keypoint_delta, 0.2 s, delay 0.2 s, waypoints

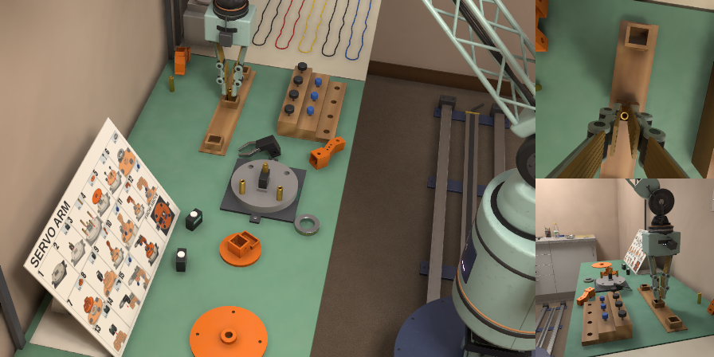R -56 1275 1634, -1 100 1, 98 1 -20, 13. Base. Camera 1339, 3 71 71, 100 -4 0

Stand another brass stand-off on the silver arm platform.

R499479500515501496491500501
